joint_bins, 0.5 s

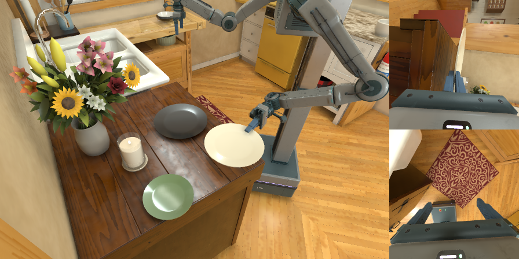R joints 48 0 67 0 -115 0, 725 -239 1084, 0 0 -100, 0 -100 0, 110. L joints -53 32 120 -63 -73 24, 211 549 971, 49 85 -21, 11 18 98, 4. Torso joints 916. Camera 277 1290 1646, 16 -71 -68, -98 -22 -1

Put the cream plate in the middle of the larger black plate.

128 128 128 128 128 128 255 143 131 130 126 164 108 0 128
